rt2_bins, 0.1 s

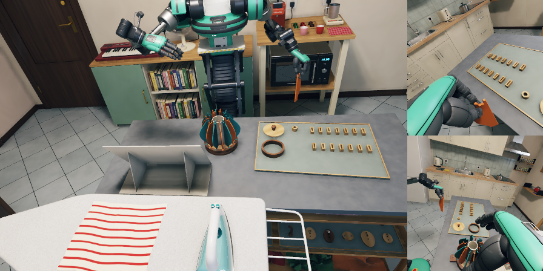R 468 -207 1267, -34 34 -88, 42 89 18, 96, tips 15 -12 123, 21 106 124, 4 106 125, -13 107 122, -28 104 102. L 308 410 1010, 24 -11 -96, -51 -86 -3, 0, tips 15 -41 124, 17 -54 125, 6 -45 63, -10 -43 56, -22 -42 51. Base. Camera 1655 84 1764, -76 -13 -63, -6 99 -13

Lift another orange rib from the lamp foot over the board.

0 128 128 128 128 128 128 0 128 128 128 127 128 128 128 120 128 128 126 129 128 128 128 128 128 128 128 128 128 255 128 128 128 128 128 128 128 128 128 128 128 128 128 128 128 128 128 128
